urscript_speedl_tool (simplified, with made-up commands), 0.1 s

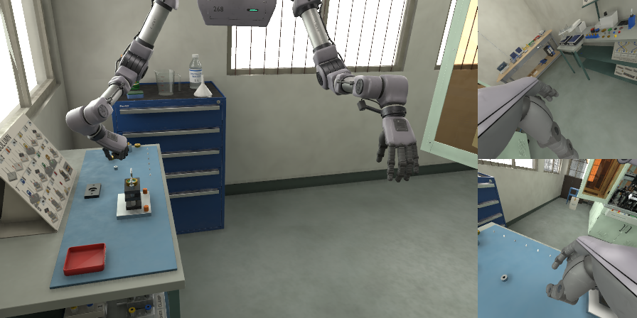R -439 583 1284, -16 93 33, 96 6 28, 17, tips 15 24 124, 22 68 126, 5 44 74, -11 40 66, -27 38 59. L 421 434 937, 0 100 0, 0 0 100, 96, tips 15 12 123, 26 -105 124, 5 -106 125, -16 -106 122, -40 -102 103. Base. Camera 703, 1 41 91, 100 -3 0

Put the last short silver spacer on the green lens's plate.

right: speedl(in_tool([0.151, -0.023, 0.165, 0.18, 0.09, -0.37]), a=5)
right: rq_move(210)
right: set_thumb([0.000, 0.000, 0.000])
right: set_index([0.000, 0.000, 0.000])
right: set_middle([0.000, 0.000, 0.000])
right: set_ring([0.000, 0.000, 0.000])
right: set_little([0.000, 0.000, 0.000])
left: speedl(in_tool([0.000, 0.000, 0.000, 0.00, 0.00, 0.00]), a=5)
left: rq_move(0)
left: set_thumb([0.000, 0.000, 0.000])
left: set_index([0.000, 0.000, 0.000])
left: set_middle([0.000, 0.000, 0.000])
left: set_ring([0.000, 0.000, 0.000])
left: set_little([0.000, 0.000, 0.000])
set_base([0.000, 0.000, 0.00])
